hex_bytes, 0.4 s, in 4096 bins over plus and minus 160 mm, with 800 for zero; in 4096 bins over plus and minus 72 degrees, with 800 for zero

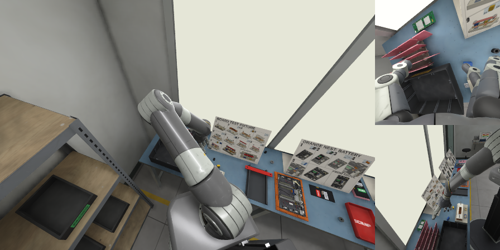R 72 887 623, -8 92 37, 65 33 -68, 126, tips 0 -77 176, 30 119 162, 0 73 179, -30 124 158. Base. Camera 1061, 0 76 65, 100 0 0

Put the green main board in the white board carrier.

98747CA6386B87A71721E800800800800807801800800800800800800800800800
